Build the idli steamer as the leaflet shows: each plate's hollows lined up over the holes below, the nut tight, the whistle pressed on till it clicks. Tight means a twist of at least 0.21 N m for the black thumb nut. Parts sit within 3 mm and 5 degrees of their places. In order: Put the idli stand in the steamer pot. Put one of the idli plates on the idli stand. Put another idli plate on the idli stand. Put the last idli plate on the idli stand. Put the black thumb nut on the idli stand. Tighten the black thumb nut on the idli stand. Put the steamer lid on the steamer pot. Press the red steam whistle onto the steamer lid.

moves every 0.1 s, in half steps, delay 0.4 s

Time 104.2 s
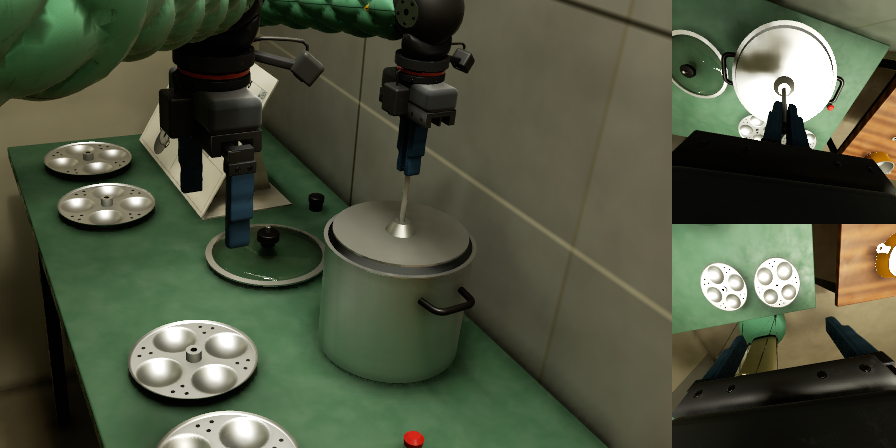C528 R475588412502600501546500411110e454514291 L530605493498600499545500411008e437569577

L496546503
L496548501
L496548501
L498548500
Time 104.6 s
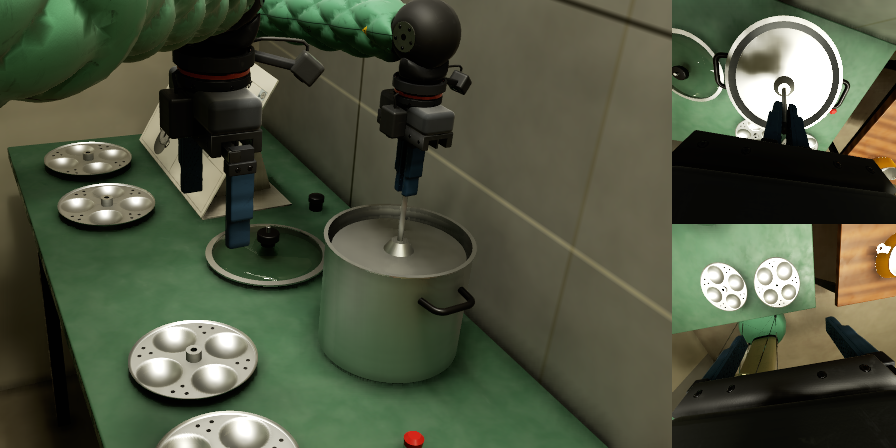C528 R475588412502600501546500411110e454514291 L530614493498600499545500411008e437574577

L498550500
L496550501
L496548501
L496546501
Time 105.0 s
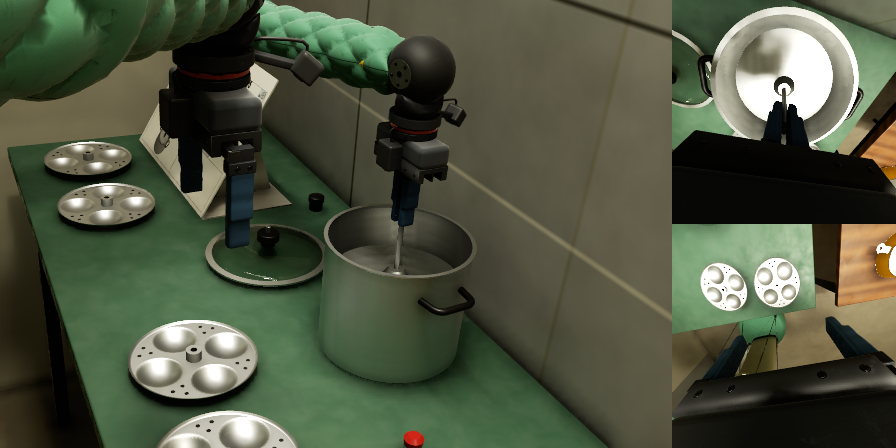C528 R475588412502600501546500411110e454514291 L530626493498600499545499411008e436579578

L498544500
L498536500
L496530499
L498518500
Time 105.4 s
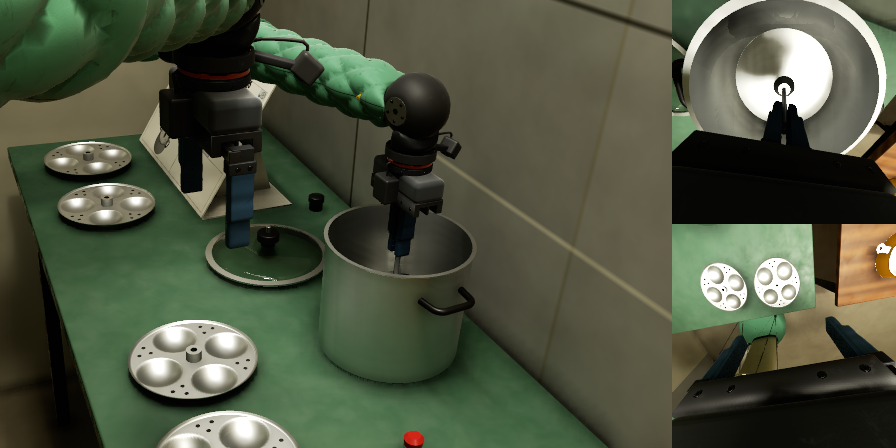C528 R475588412502600501546500411110e454514291 L530638493498600499545500411008e436586577

L498508500
hold
hold
hold
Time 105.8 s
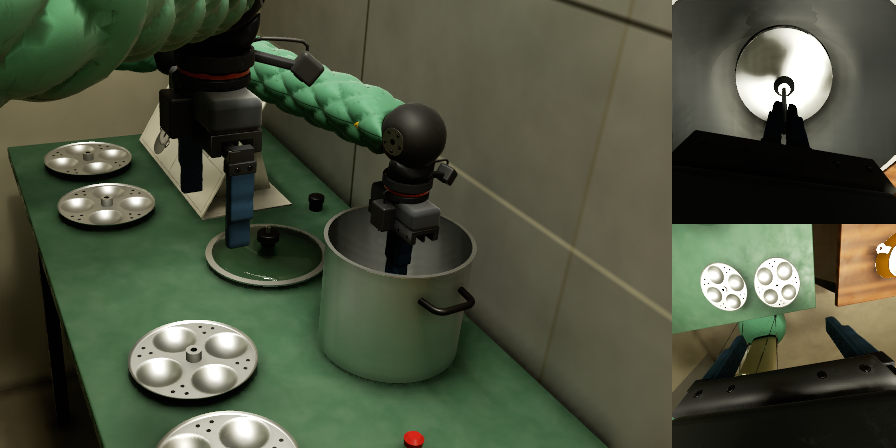C528 R475588412502600501546500411110e454514291 L530648493498600499545500411008e436590577

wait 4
L498496500
L498500500
L496502501
L496500501
hold
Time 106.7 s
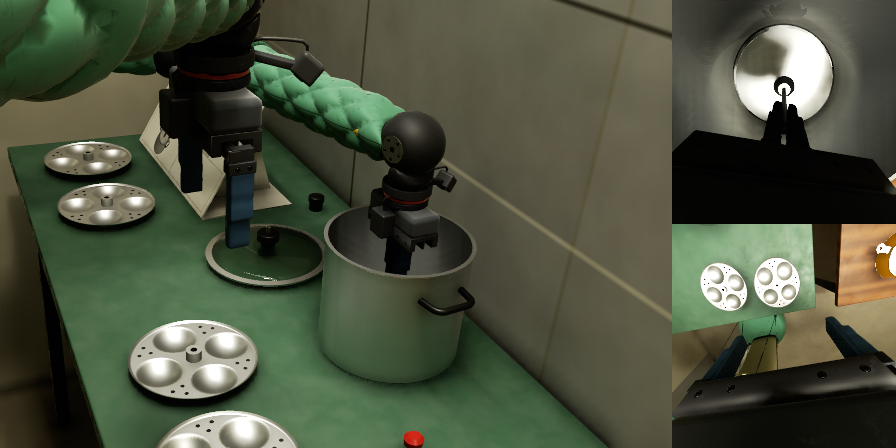C528 R475588412502600501546500411110e454514291 L531650493498600499545500411008e436591576

hold
L496502501500500498538
hold
hold
L498496502500500500500
